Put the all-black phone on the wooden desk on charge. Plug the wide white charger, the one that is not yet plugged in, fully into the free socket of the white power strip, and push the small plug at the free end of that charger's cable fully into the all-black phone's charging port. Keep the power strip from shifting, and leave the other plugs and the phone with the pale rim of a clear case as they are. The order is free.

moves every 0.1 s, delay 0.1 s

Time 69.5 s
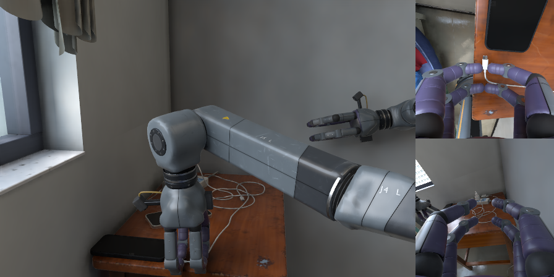C512 R584553514402518510514527595029t522475676i522524676m478524676r478476676e749522472 L494598408510599512511487598008t522514656i522487656m478492657r478508657e572542333

Lt500495498
hold
hold
L500499500499500500500
L500498502498501500500
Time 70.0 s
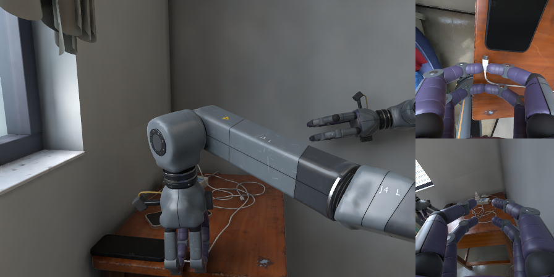C512 R584553514402518510514527595029t522475676i522524676m478524676r478476676e749522472 L494598408510599512511487599005t522512656i522488656m478492655r478508655e572542333

L500498506496502501500
L501498510495503501500t500497499i500507496m500504498r500496498
L501498513494504501500i500508496m500505498r500495498
L501499515494504501500t500496499i500509495m500506497r500494497e482498507
L500500514495503501500
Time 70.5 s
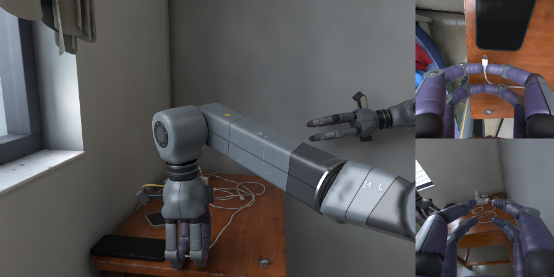C512 R584553514402518510514527595029t522475676i522524676m478524676r478476676e749522471 L494597413508600503517496599003t522511655i522488657m478492655r478508655e565542336

L498501510497503500500
L498501505
L498500502i500510493
L499501500500500500500
hold
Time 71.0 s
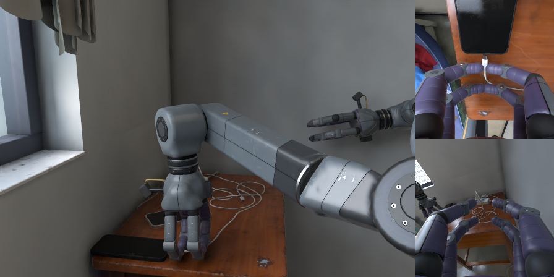C512 R584553514402518510514527595029t522475676i522524676m478524676r478476676e749522471 L493597416508600498520500598003t522510655i522488657m478493655r478507655e561541338

L500500500
hold
hold
L500500500500499500500t500498500i500505497m500503499r500497499
L500500500501498500500t500499500i500501500m500501500r500499500
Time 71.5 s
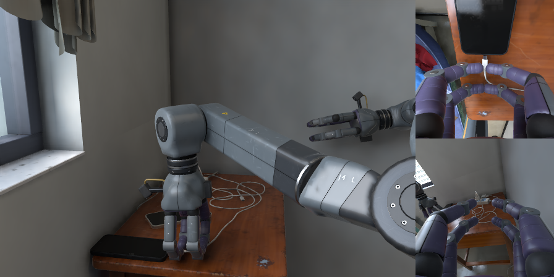C512 R584553514402518510514527595029t522475676i522524676m478524676r478476676e749522471 L493597416508600499519500598003t522510656i522488657m478492655r478508655e562542339

L500501500501498500500t500502500i500498500m500499500r500501500
L500500500502498500500t500503500i500497500m500497500r500503500
L499497499505499499500t500504499i500496499m500496499r500504499
L499495498508500499500t500503500i500497500m500495500r500505500
L500495496508500499500i500499499
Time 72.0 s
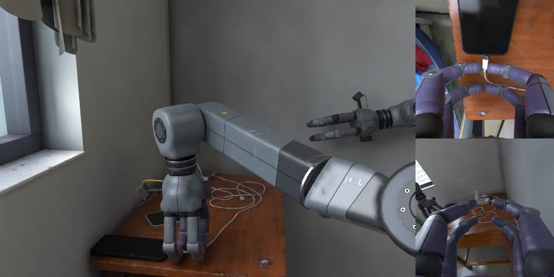C512 R584553514402518510514527595029t522475676i522524676m478524676r478476676e749522472 L493596416509599506517492598011t522514655i522484657m478488655r478512655e565542337

L500497495505500499500m500497501r500503501
L499500495503500499500
L499502497
L500503499
L501502501
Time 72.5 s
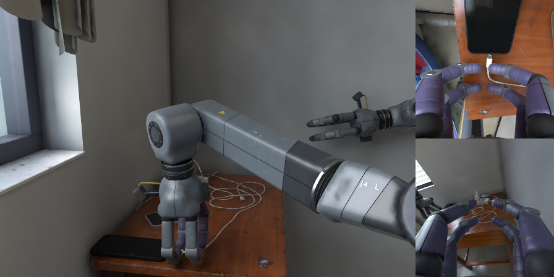C512 R584553514402518510514527595029t522475676i522524676m478524676r478476676e749522472 L493596414510599512517486598011t522515656i522485656m478486656r478514656e567542336

L500502502
L500502502
L500502502
hold
hold
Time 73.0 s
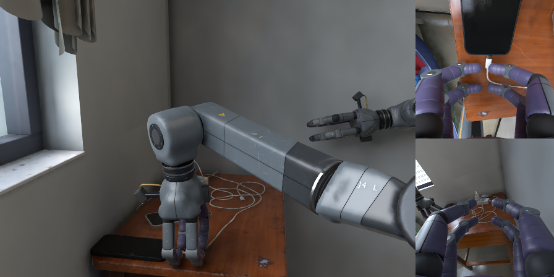C512 R584553514402518510514527595029t522475676i522524676m478524676r478476676e749522471 L493597415510599512517487598011t522515655i522485656m478486656r478514656e567543336

Lt500500501
hold
hold
hold
hold
hold
hold
Lt499501501
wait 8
L500500500500501500500t501501501
L500499500500502500500
L500499503500503500500
L500500505500504500500
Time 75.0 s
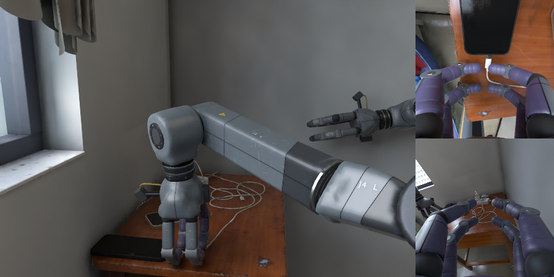C512 R584553514402518510514527595029t522475676i522524676m478524676r478476676e749522472 L493597415510599512519487597011t522515656i522485656m478486656r478514656e567542336

L499503503
L500504501499501500500t500500499
hold
L500501500
hold
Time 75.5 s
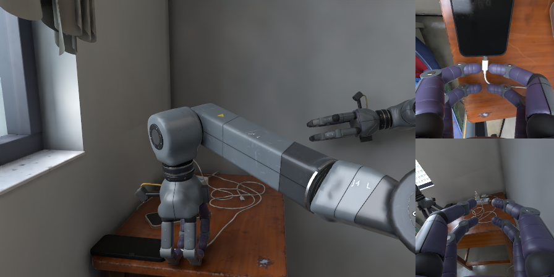C512 R584553514402518510514527595029t522475676i522524676m478524676r478476676e749522471 L493598416510599510522488597011t522515656i522485656m478486656r478514656e565542337

Li500500501
hold
hold
Lt500495500i500504500m500505500r500495500
hold
